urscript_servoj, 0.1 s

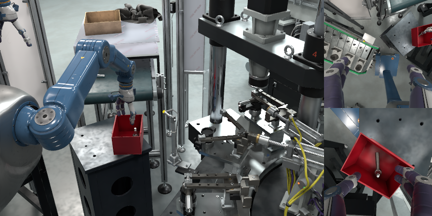R joints 112 -3 60 5 -55 -52, 654 -191 122, -7 5 -100, 62 79 -1, 76, tips 0 -48 146, 12 46 147, -12 46 147. L joints 161 0 79 0 -82 90, 547 225 487, 0 0 -100, 0 -100 0, 126, tips 0 75 145, 12 -74 147, -12 -74 147. Torso joints 705. Camera -598 -768 999, 81 26 -52, 29 -96 -4
servoj([1.9517, -0.0446, 1.0396, 0.0810, -0.9611, -0.9121]) # right
rq_move(101) # right
set_thumb([0.000, -0.048, 0.146]) # right
set_index([0.012, 0.046, 0.147]) # right
set_middle([-0.012, 0.046, 0.147]) # right
servoj([2.8167, -0.0001, 1.3764, 0.0000, -1.4240, 1.5708]) # left
rq_move(0) # left
set_thumb([0.000, 0.075, 0.145]) # left
set_index([0.012, -0.074, 0.147]) # left
set_middle([-0.012, -0.074, 0.147]) # left
set_torso([0.705])

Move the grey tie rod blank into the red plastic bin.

servoj([1.9799, -0.0445, 1.0656, 0.0821, -0.9673, -0.9130]) # right
rq_move(0) # right
set_thumb([0.000, -0.072, 0.146]) # right
set_index([0.012, 0.074, 0.147]) # right
set_middle([-0.012, 0.074, 0.147]) # right
